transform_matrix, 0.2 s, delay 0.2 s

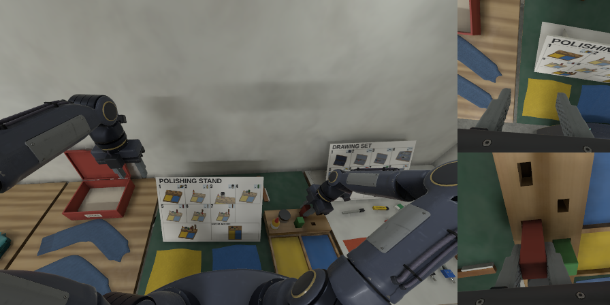R 388 -363 96, 1 30 -95, -100 2 0, 26. L 410 266 383, 0 0 -100, 0 -100 0, 55. Base. Camera 54 -7 812, 70 -5 -71, -7 -100 0
right matrix: -0.018 -1.000 0.006 0.388 -0.953 0.019 0.301 -0.363 -0.301 -0.001 -0.954 0.096; gripper: 0.026
left matrix: 1.000 0.000 0.000 0.410 0.000 -1.000 0.001 0.266 0.000 -0.001 -1.000 0.383; gripper: 0.055
base: 0.000 0.000 0.000

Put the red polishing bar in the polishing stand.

right matrix: -0.018 -1.000 0.006 0.388 -0.954 0.019 0.301 -0.363 -0.301 0.000 -0.954 0.085; gripper: 0.020
left matrix: 1.000 0.000 0.000 0.410 0.000 -1.000 0.000 0.266 0.000 0.000 -1.000 0.383
